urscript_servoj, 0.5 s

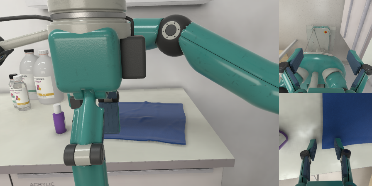R joints 22 46 55 -20 74 83, 566 -454 923, -3 0 -100, -99 17 3, 42. L joints -43 37 74 -15 83 46, 434 -68 1098, 0 0 -100, 0 -100 0, 96. Torso joints 530. Camera 393 113 1232, 0 -95 -32, -100 1 -3
servoj([0.3796, 0.7992, 0.9617, -0.3483, 1.2913, 1.4488]) # right
rq_move(144) # right
servoj([-0.7474, 0.6471, 1.2975, -0.2552, 1.4443, 0.8113]) # left
rq_move(0) # left
set_torso([0.530])

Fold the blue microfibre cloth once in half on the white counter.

servoj([0.3821, 0.7999, 0.9772, -0.3500, 1.2742, 1.4520]) # right
rq_move(165) # right
